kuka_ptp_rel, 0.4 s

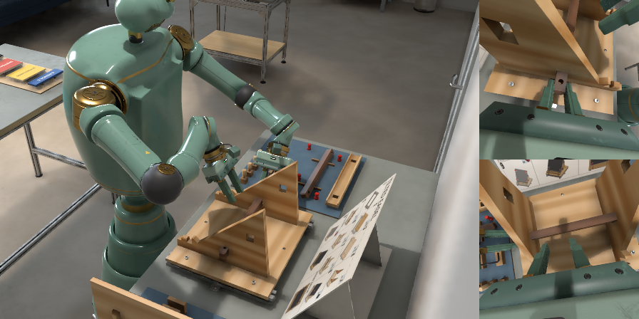R joints 84 36 -98 134 84 -117 146, 398 -125 149, 50 -6 -87, -12 -99 0, 40. L joints 51 22 -57 90 102 -84 -22, 457 -12 86, -7 -64 -77, -99 11 0, 20. Torso joints 385. Base. Camera 753 -1193 1037, -25 79 -56, 95 32 2

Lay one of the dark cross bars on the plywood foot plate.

L: PTP_REL {A1 0.11, A2 -0.71, A3 -0.35, A4 -0.01, A5 -0.62, A6 0.21, A7 0.65}
L: GRIP(0.0)
